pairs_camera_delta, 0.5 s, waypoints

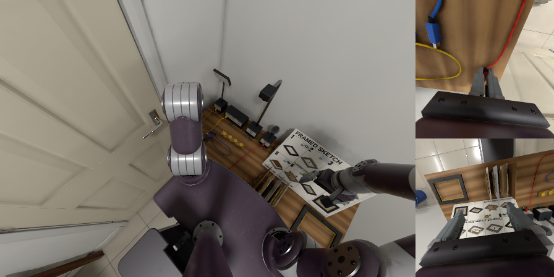R 404 190 569, 0 45 89, -74 -60 30, 94. L -99 -5 1010, -15 30 94, -71 63 -31, 10. Base. Camera 927, 0 -44 -90

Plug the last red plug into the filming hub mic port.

R: position x=+0 y=+1 z=+0 rotation rx=+0.1 ry=-0.1 rz=+0.0 | L: position x=+55 y=-32 z=-92 rotation rx=+0.1 ry=+7.8 rz=+14.8 grip=-10 | base forward=+0 left=+0 turn_left=+0.0
